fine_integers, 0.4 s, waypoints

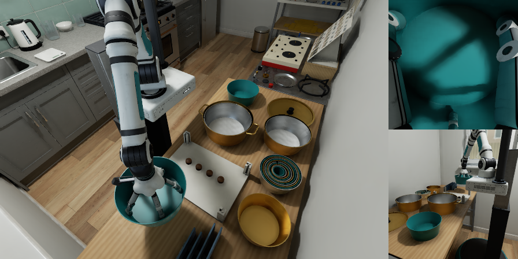R 391 -334 167, 0 0 -100, 16 99 0, 158, tips 0 -99 139, 92 -29 145, 55 76 146, -55 76 145, -90 -29 146. Base. Camera 706 -472 835, -43 52 -74, 79 61 -3
39093,-33408,16670,2576,31275,-45,15810,0,-9907,13891,9166,-2878,14473,5540,7594,14611,-5517,7593,14529,-8997,-2900,14595,0,0,0

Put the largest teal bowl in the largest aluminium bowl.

39784,-23440,16768,2572,31290,38,15779,0,-11871,12649,12141,-3968,11986,7464,10145,12129,-7410,10285,12039,-12168,-3886,11894,-7,-4,-1
